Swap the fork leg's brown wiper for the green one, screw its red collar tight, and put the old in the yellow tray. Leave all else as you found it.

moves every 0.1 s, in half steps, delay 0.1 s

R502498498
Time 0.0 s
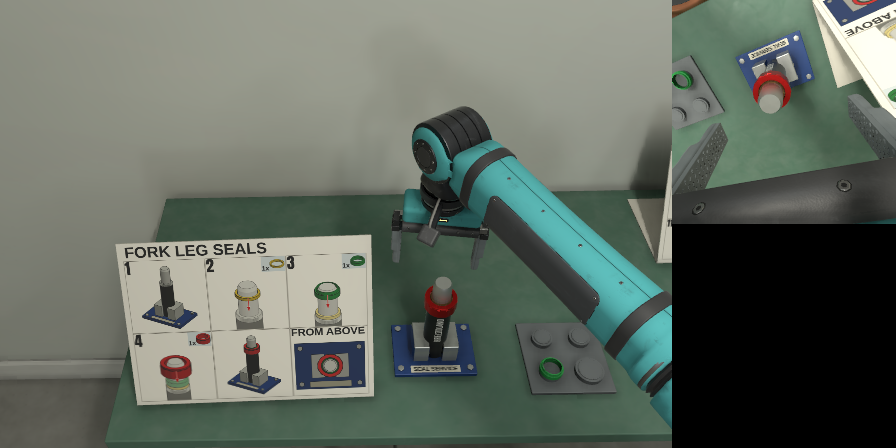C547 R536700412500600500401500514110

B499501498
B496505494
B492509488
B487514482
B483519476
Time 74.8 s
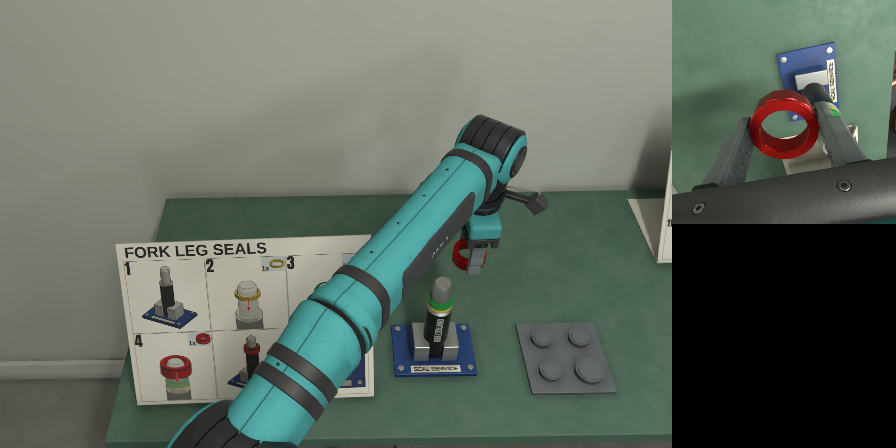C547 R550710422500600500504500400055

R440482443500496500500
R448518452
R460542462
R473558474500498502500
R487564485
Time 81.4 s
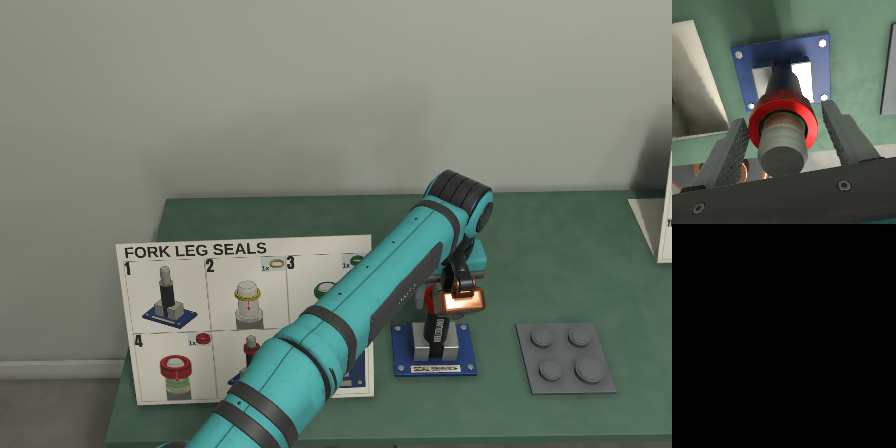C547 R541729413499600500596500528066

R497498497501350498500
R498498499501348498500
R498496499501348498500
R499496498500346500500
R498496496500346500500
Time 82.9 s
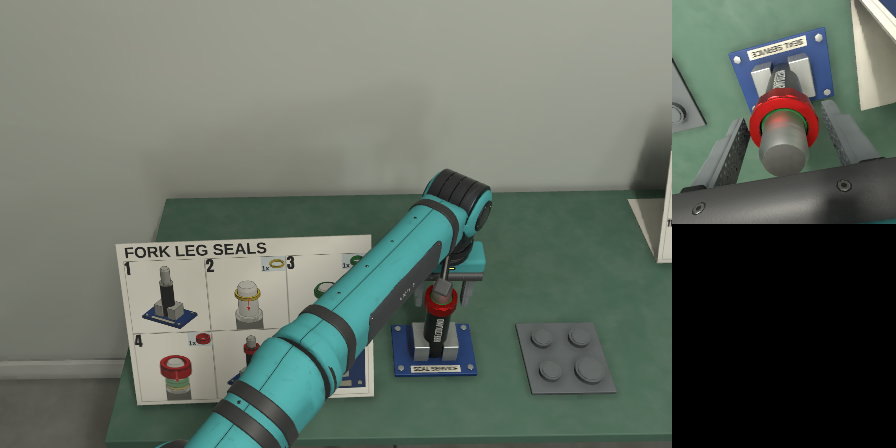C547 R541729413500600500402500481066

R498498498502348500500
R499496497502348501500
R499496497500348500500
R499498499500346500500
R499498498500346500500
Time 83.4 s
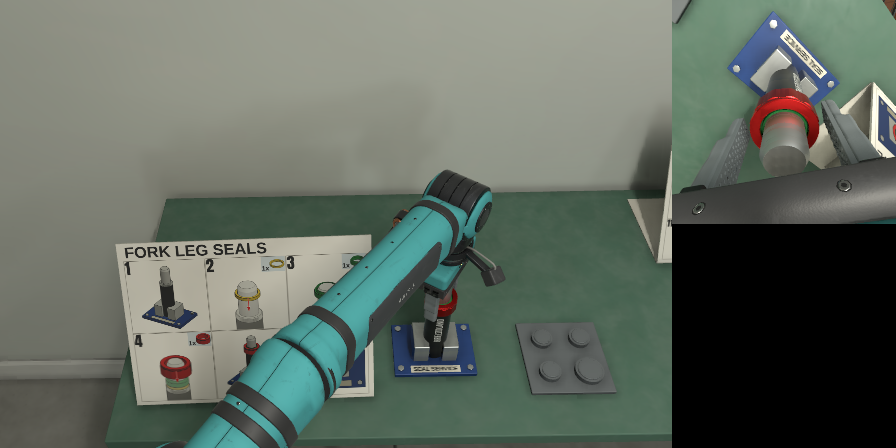C547 R541729413500600500464500407066

R499498498500346500500
R499496496500354500500
R498496496500392500500
hold
hold
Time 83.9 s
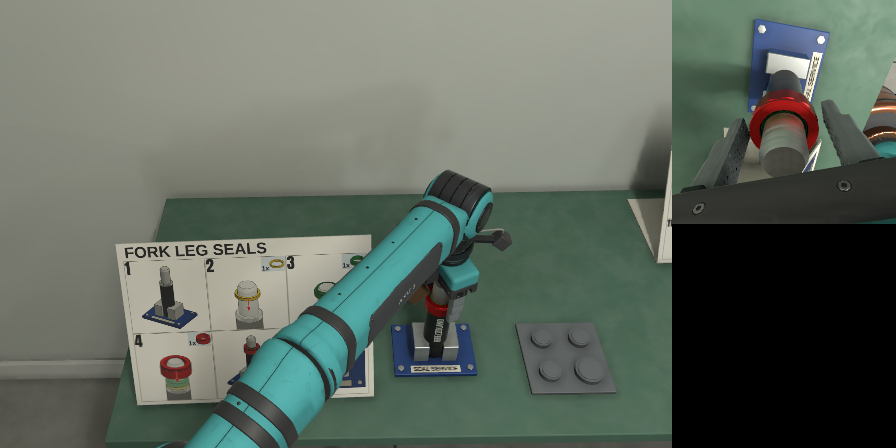C547 R541729413500600500546501411066

R498498499498492499460
R498498499500498500460
R498498499500500500460
R498498499500500500490
R498498499500500500490
R498498499500500500490
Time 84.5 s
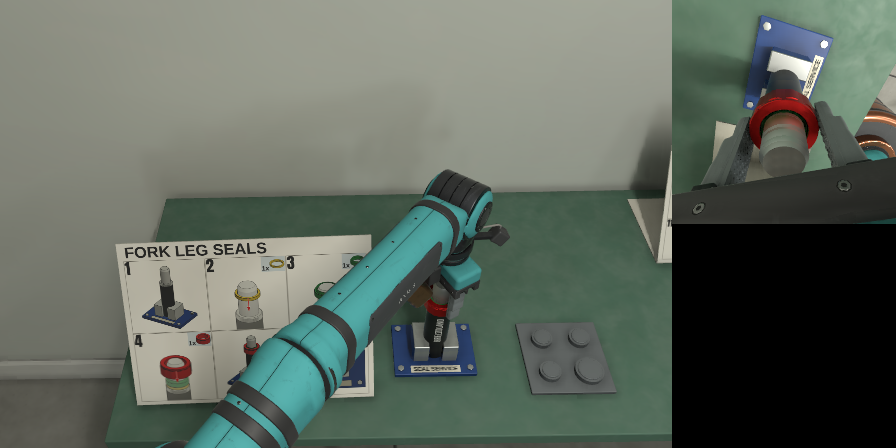C547 R541729413500600500549500413055

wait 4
R498498499500546500500
R498498499500592500500
R498498499500632500500
R499498497500650500500
R498498498500656500500
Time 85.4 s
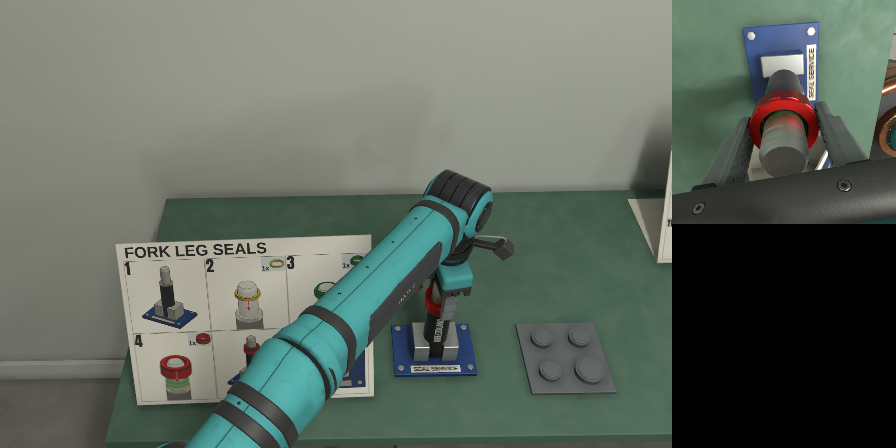C547 R541729413500600500496500400055

R498498498500658500500
R498498499500658500500
R497498499500658500500
R497498500500658500500
R497498500500656500500
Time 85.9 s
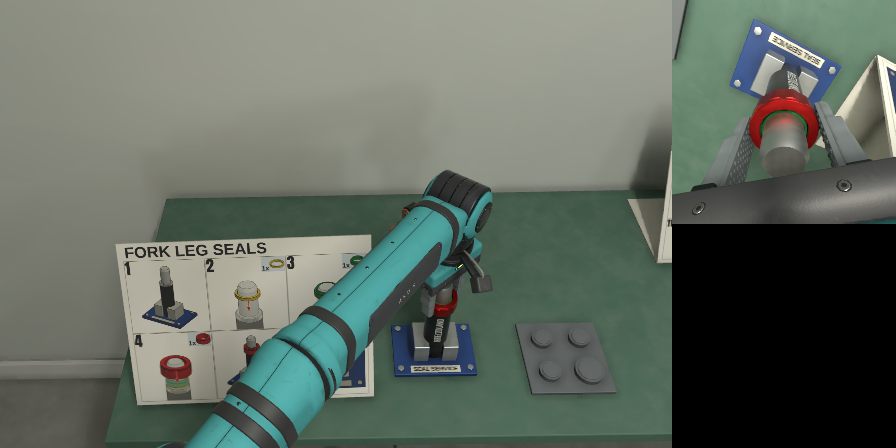C547 R541730413500600500412500453055

R498498499500656500500
R498496499500656500500
R498496500500658500500
R498496500500658500500
R498496501500658500500
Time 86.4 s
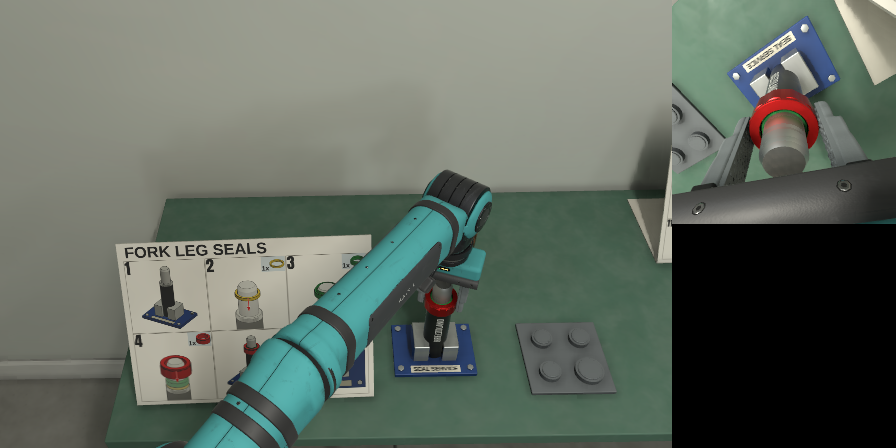C547 R541730413500600500415500553055

R497496499500656500500
R499496499500656500500
R498496499500658500500
R499496497500658500500
R500496498500658500500
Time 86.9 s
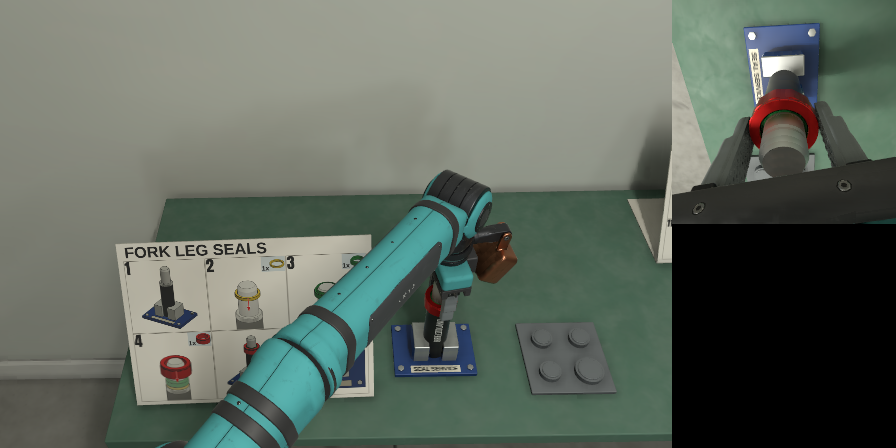C547 R541730413500600500503500600055

R500496498500656500500
R500496498500656500500
R499496498500658500500
R499496498500658500500
R498496499500658500500
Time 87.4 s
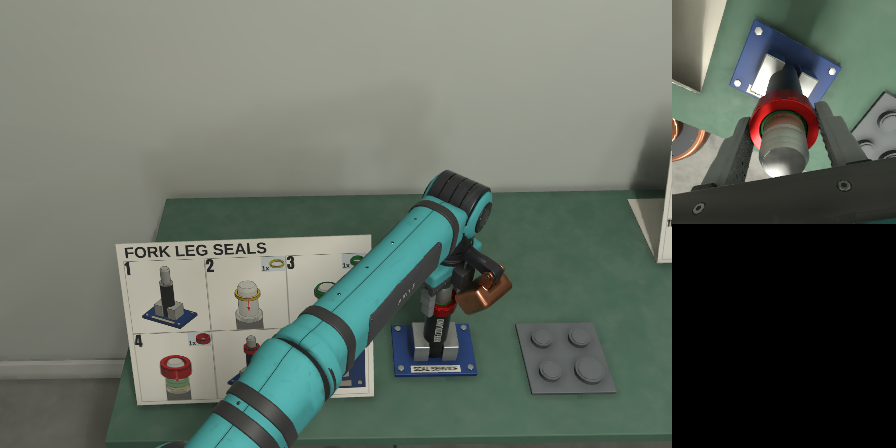C547 R541730413500600500588500548055

R498496499500650500500
R498496499500610500500
R498496498500566500514
R498496498500528500511
hold
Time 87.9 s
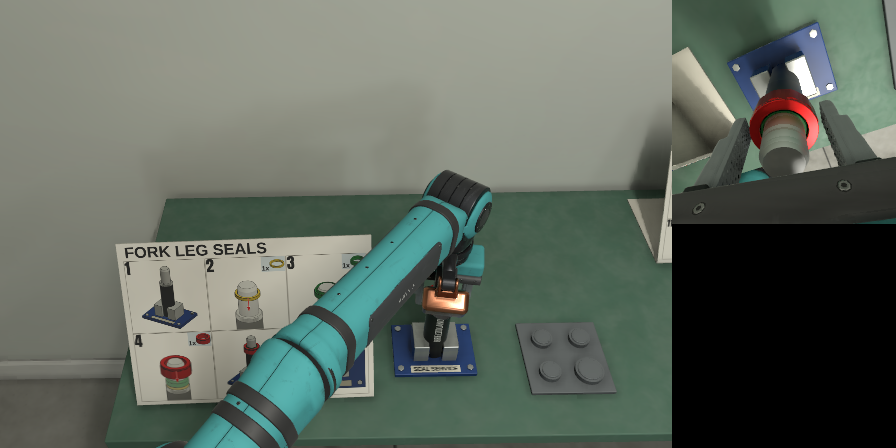C547 R541729413500600500598500481066

hold
R500498498500492500500
R500498498500454500500
R500498498500408500500
R498498498500372500500
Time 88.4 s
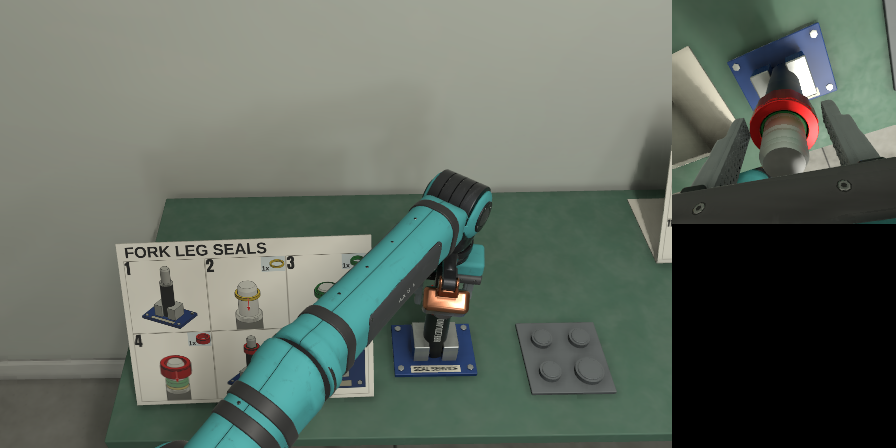C547 R541730413500600500600500506066

R498496498500352500500
R498496498500346500500
R499496497500344500500
R498498496501344498500
R497498497501344499500
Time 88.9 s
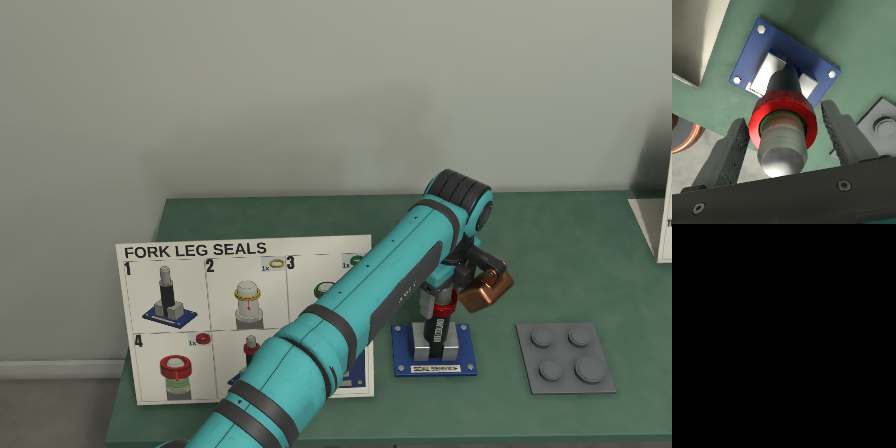C547 R541730413500600500556501583066

R498498497502342499500
R499496498500342500500
R500496498500342500500
R498496498500344500500
R497496497502344500500
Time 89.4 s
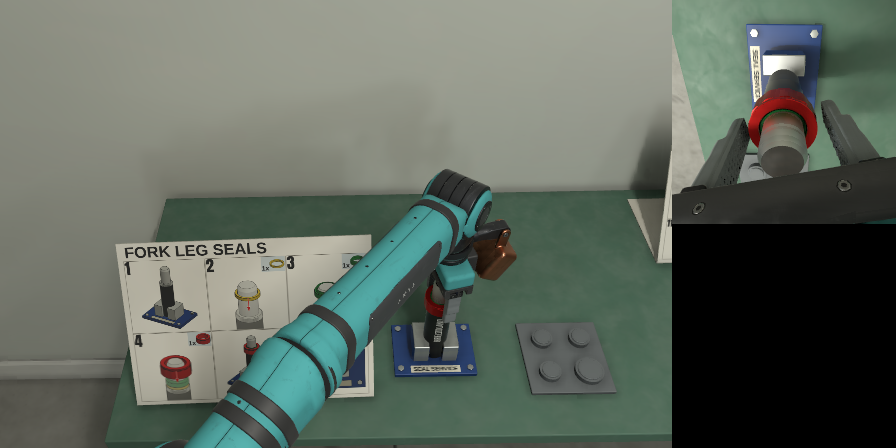C547 R541730413500600500456500590066

R497496496502344501500
R497496498500342500500
R499496498500342500500
R499496498500342500500
R499498498500344500500
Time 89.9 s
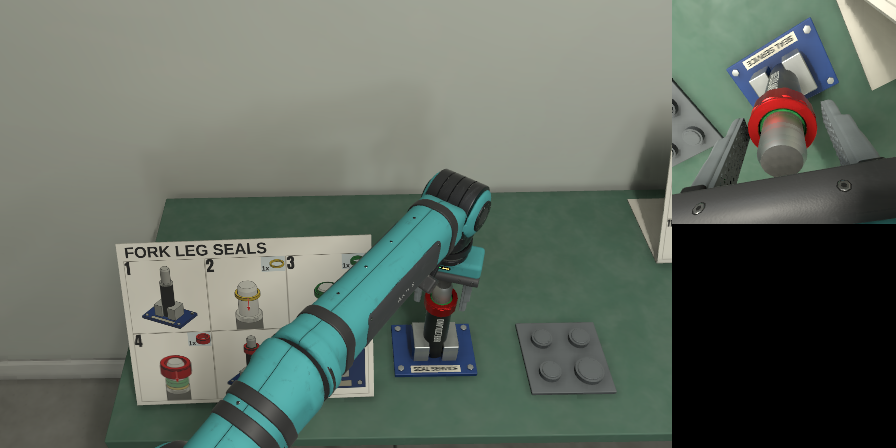C547 R541729413500600500400500507066

R500498496500344500500
R498498498500344500500
R499496497500342500500
R498496499500342500500
R499496499500342500500
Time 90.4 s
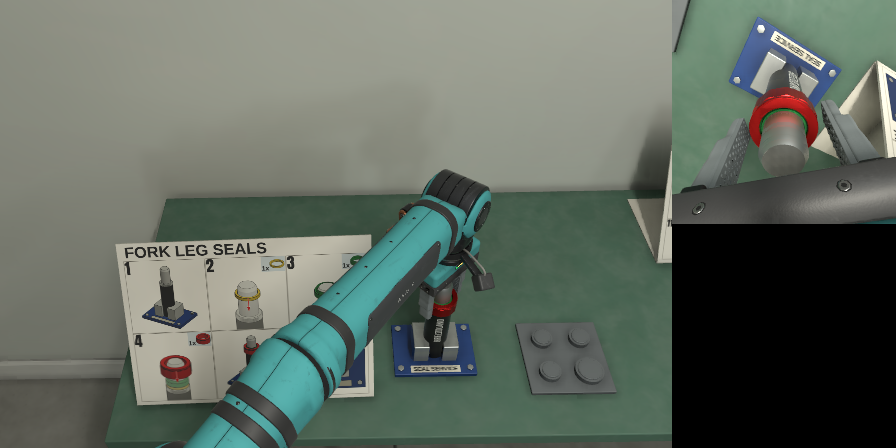C547 R541729413501600500443500417066

R499496498500344500500
R499498498500344500500
R499498496500352500500
R498498496500390500500
R498498498500434500500
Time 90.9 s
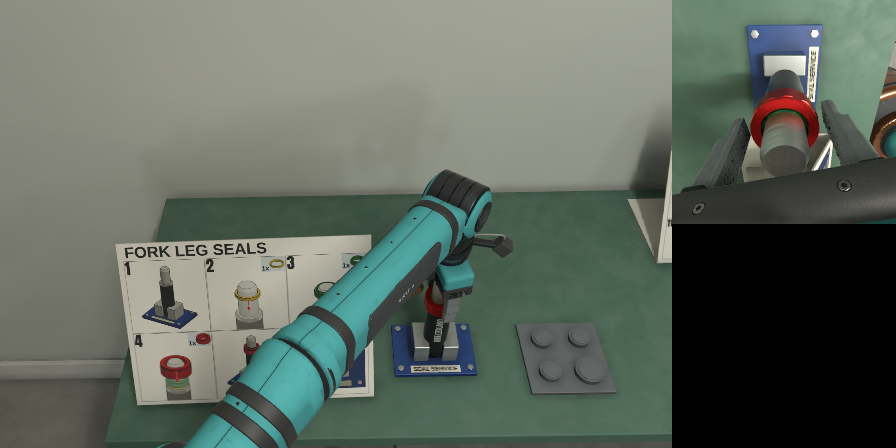C547 R541729413500600501538501407066

hold
R498496499498490499460
R499496497500498500460
R499496497500500500460
R498496499500500500490
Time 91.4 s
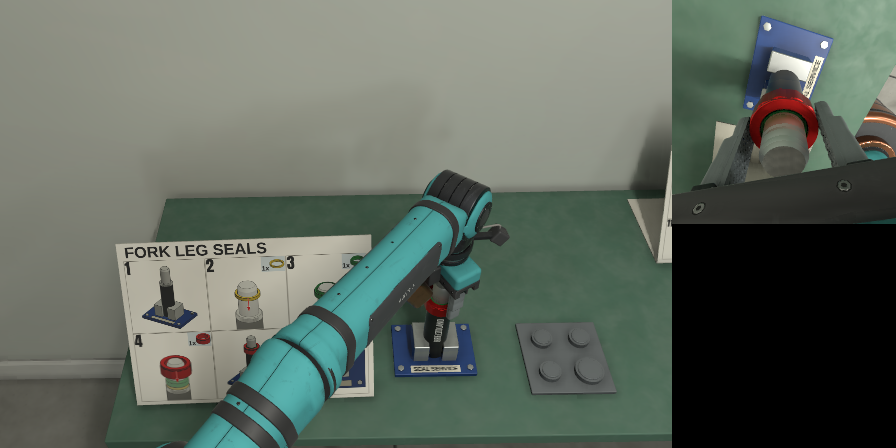C547 R541729413500600500549500413055

R498496499500500500490
R498496499500500500490
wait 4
R498496499500546500500
R498498499500594500500
R498498499500634500500
R499498497500650500500
R498496498500654500500
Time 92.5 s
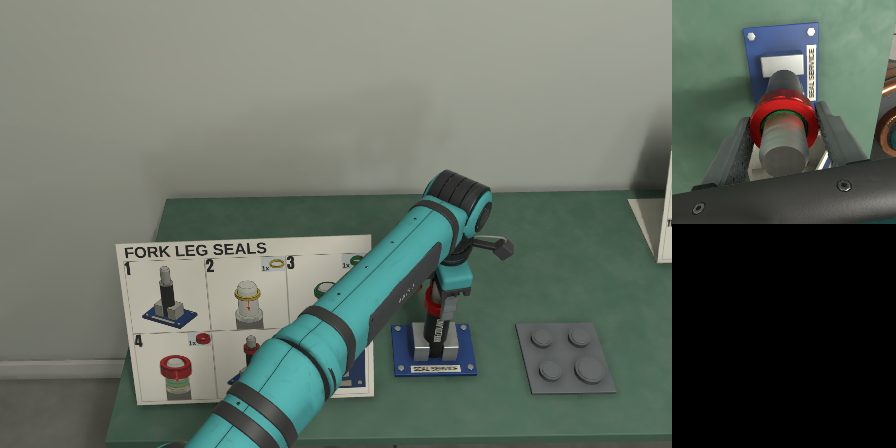C547 R541729413500600500496500400055

R498496498500656500500
R498496499500658500500
R499496498500658500500
R499496498500658500500
R498496499500658500500
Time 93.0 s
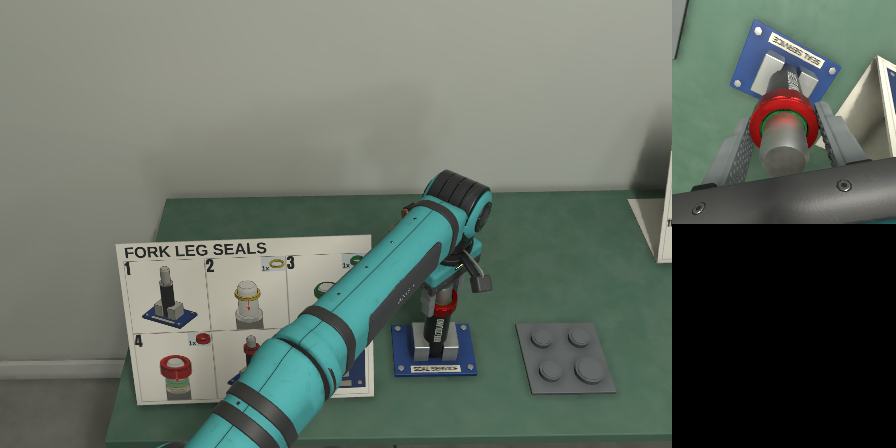C547 R541730413500600500412500453055

R498496499500658500500
R498496499500658500500
R498496500500658500500
R498496500500658500500
R498496501500658500500
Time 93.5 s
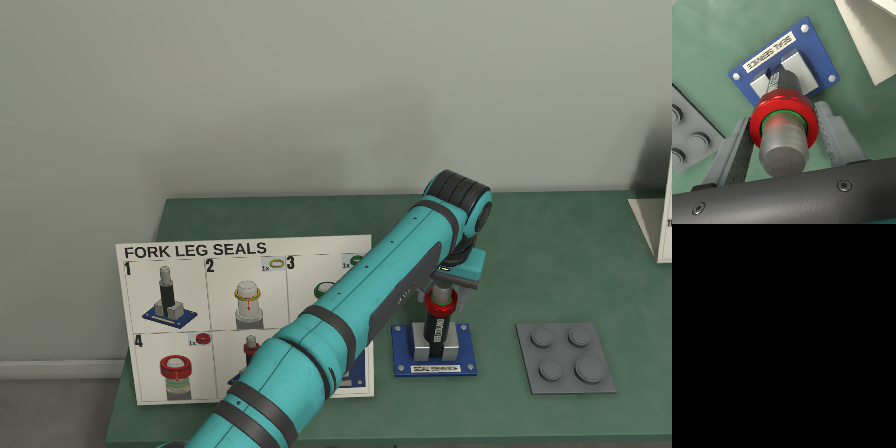C547 R541730413500600499415500553055

R500496500502658499500
R499496499501658499500
R498496499501658498500
R500496500500656500500
R500496498500656500500
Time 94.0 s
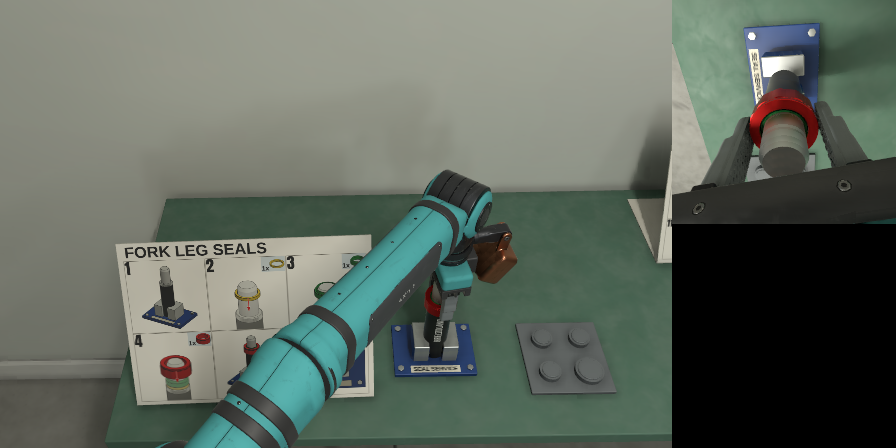C547 R541730413500600500503500600055

R500496498500656500500
R500496498500658500500
R499496498500658500500
R499496498500658500500
R498496499500658500500
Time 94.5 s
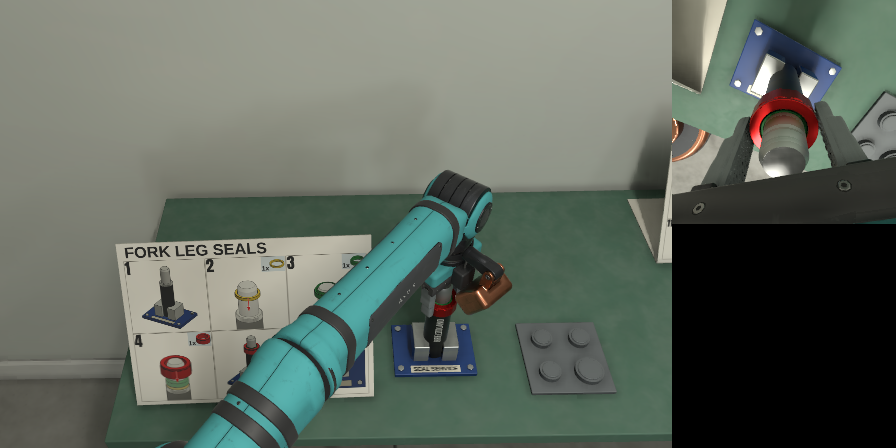C547 R541730413500600500588500548055

R499496497500650500500
R499496498500610500500
R498496498500566500515
R498496498500528500511
hold
